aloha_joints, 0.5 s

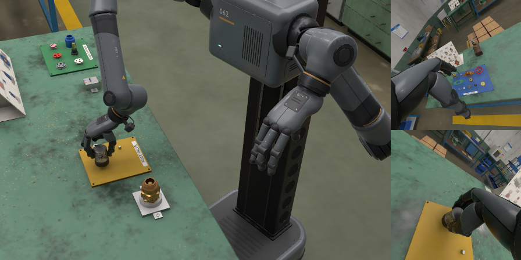R joints 102 46 -127 103 -120 59 -47, 517 -187 63, 0 0 -100, 77 -64 0, 32, tips 17 22 123, 26 71 124, 6 71 124, -13 41 58. L joints 14 63 31 129 71 -109 26, 452 404 430, 0 0 -100, -100 0 0, 96, tips 17 13 122, 29 -106 123, 6 -107 125, -18 -107 121. Torso joints 703. Base. Camera 1121 857 1106, -54 -56 -63, -73 68 2
[0.245, 1.106, 0.540, 2.243, 1.245, -1.909, 0.460, 1.00, 0.017, 0.013, 0.122, 0.029, -0.106, 0.123, 0.006, -0.107, 0.125, -0.018, -0.107, 0.121, 1.772, 0.798, -2.225, 1.800, -2.103, 1.038, -0.825, 0.33, 0.017, 0.022, 0.123, 0.026, 0.071, 0.124, 0.006, 0.071, 0.124, -0.013, 0.041, 0.058, 0.703, 0.000, 0.000, 0.000]

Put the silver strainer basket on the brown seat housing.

[0.245, 1.106, 0.538, 2.240, 1.243, -1.907, 0.458, 1.00, 0.017, 0.013, 0.122, 0.029, -0.106, 0.123, 0.006, -0.107, 0.125, -0.018, -0.107, 0.121, 1.912, 0.881, -2.187, 1.897, -1.980, 1.102, -0.917, 0.18, 0.019, 0.044, 0.117, 0.025, 0.059, 0.122, 0.006, 0.060, 0.120, -0.013, 0.041, 0.057, 0.703, 0.000, 0.000, 0.000]
